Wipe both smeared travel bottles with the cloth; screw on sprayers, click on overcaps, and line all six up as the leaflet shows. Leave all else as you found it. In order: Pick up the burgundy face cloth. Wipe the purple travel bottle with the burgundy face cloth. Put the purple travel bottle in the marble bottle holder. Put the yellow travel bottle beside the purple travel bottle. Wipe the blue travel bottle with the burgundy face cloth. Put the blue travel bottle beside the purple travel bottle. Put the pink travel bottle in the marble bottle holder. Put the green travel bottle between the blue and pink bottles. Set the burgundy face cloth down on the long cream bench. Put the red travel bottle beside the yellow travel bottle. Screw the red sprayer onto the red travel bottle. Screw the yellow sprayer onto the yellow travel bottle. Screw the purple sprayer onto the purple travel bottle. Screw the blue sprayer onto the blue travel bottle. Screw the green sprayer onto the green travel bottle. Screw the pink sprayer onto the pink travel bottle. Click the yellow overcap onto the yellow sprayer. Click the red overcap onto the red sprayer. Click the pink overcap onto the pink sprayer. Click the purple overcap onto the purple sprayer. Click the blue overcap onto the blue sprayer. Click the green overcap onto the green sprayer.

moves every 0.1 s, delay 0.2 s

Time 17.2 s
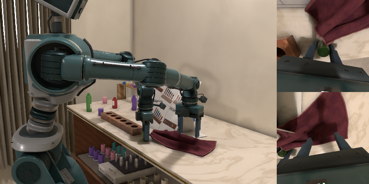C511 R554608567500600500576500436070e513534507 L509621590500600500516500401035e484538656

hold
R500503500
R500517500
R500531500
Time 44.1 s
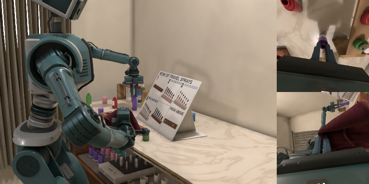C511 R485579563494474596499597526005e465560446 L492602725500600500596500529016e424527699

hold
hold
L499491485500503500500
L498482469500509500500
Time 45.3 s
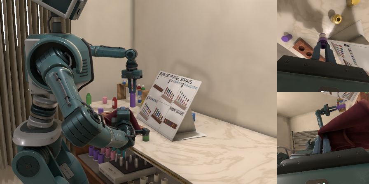C511 R485579563494474596499597526005e465560446 L491587688500600501589500455016e416526699

Re500500500 L497480435500543501500e530493499
L497481436500543500500e536489497
L496480436500543500500
L495481435499543501500
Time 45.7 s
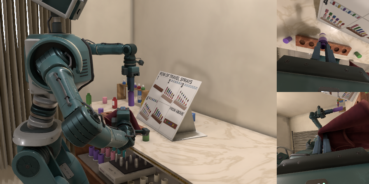C511 R485579563494474596499597526005e465560446 L489579661500600501547501412016e425525699

L496481435499543501500
L497481436500542500500e557481479
L496480436500542500500e559478471
L496480436500543500500e559478463
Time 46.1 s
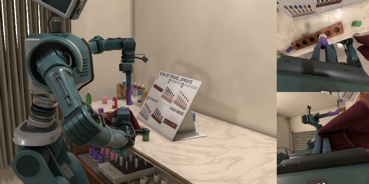C511 R485579563494474596499597526005e465560446 L488570634500600500487500401016e445520696

L497480436499543501500e556480457
L497481437499541501500e551481452
L497484447499534500500
L497487459499527500500
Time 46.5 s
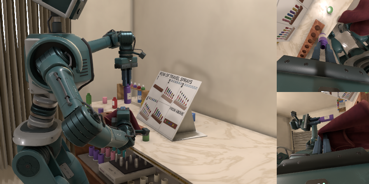C511 R485579563494474596499597526005e465560446 L487562608500600501432501427016e469510681

L498493477499515500500
hold
L500500499
L500500500500500500500
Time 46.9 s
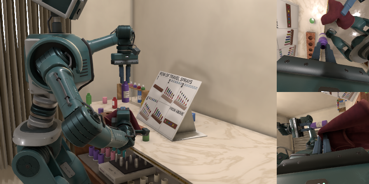C511 R485579563494474596499597526005e465560446 L486557591500600500409500458016e482506666

hold
hold
hold
B499501499
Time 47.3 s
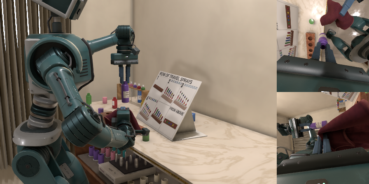C511 R485579563494474596499597526005e465560446 L486557591500600500409500459016e482506666

B497504497
B494509493
B490514490
B487518487
B484522484
